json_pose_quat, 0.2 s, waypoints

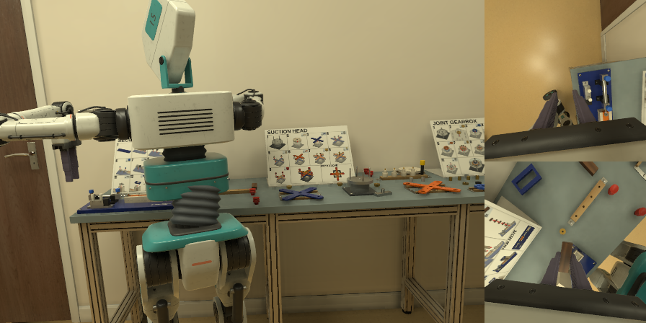R 388 -66 161, 0 -1 -100, -98 -21 0, 24. L 311 403 168, 0 0 -100, 95 -31 0, 38. Base. Camera -1137 151 434, 94 -28 -18, -30 -95 -5
{"right": {"position": [0.388, -0.066, 0.161], "rotation": [0.004, 0.779, -0.627, 0.003], "gripper": 0.024}, "left": {"position": [0.311, 0.403, 0.168], "rotation": [0.001, 0.811, 0.585, 0.000], "gripper": 0.038}, "base": [0.000, 0.000, 0.000]}

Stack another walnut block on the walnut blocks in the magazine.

{"right": {"position": [0.383, -0.032, 0.164], "rotation": [0.000, 0.735, -0.678, 0.001], "gripper": 0.000}}
